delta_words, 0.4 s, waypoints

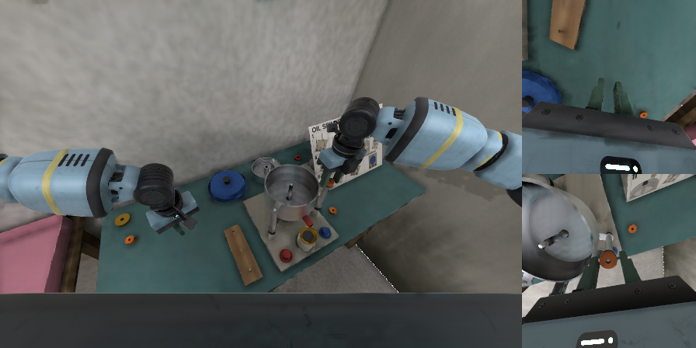R 210 404 341, -1 100 0, 93 1 37, 37. L -228 501 236, 0 100 0, -78 -1 -63, 18. Base. Camera 633, 0 74 67, 100 0 0

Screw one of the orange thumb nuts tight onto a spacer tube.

R right 0 cw 7 close 37 L right 0 B500500500
